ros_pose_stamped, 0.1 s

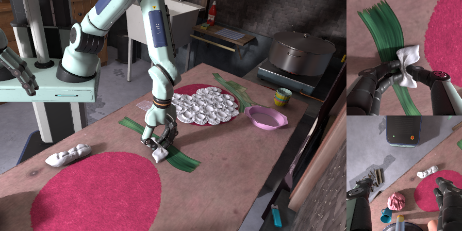R 530 40 1067, 0 0 -100, 0 100 0, 152, tips 0 -92 177, 15 90 178, -15 90 178. L 516 503 825, 0 0 -100, 46 -89 0, 11, tips 0 16 174, 15 -19 176, -15 -16 175. Camera 1201 385 1462, -79 18 -59, 15 98 11
right_pose: {position: {x: 0.5303, y: 0.0401, z: 1.0671}, orientation: {x: -0.001, y: 1.000, z: 0.000, w: 0.000}}
right_gripper: {position: 0.1523}
right_thumb: {thumb_x: 0.0000, thumb_y: -0.0918, thumb_z: 0.1767}
right_index: {index_x: 0.0152, index_y: 0.0901, index_z: 0.1782}
right_middle: {middle_x: -0.0152, middle_y: 0.0901, middle_z: 0.1782}
left_pose: {position: {x: 0.5165, y: 0.5027, z: 0.8249}, orientation: {x: 0.972, y: 0.236, z: 0.002, w: 0.001}}
left_gripper: {position: 0.0108}
left_thumb: {thumb_x: 0.0000, thumb_y: 0.0161, thumb_z: 0.1738}
left_index: {index_x: 0.0152, index_y: -0.0187, index_z: 0.1765}
left_middle: {middle_x: -0.0152, middle_y: -0.0156, middle_z: 0.1755}

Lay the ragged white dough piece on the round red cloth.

right_pose: {position: {x: 0.5304, y: 0.0400, z: 1.0671}, orientation: {x: -0.001, y: 1.000, z: 0.000, w: 0.000}}
left_pose: {position: {x: 0.5166, y: 0.5025, z: 0.8236}, orientation: {x: 0.972, y: 0.236, z: 0.001, w: 0.001}}
left_gripper: {position: 0.0000}
left_thumb: {thumb_x: 0.0000, thumb_y: 0.0099, thumb_z: 0.1727}
left_index: {index_x: 0.0152, index_y: -0.0122, index_z: 0.1755}
left_middle: {middle_x: -0.0152, middle_y: -0.0112, middle_z: 0.1755}
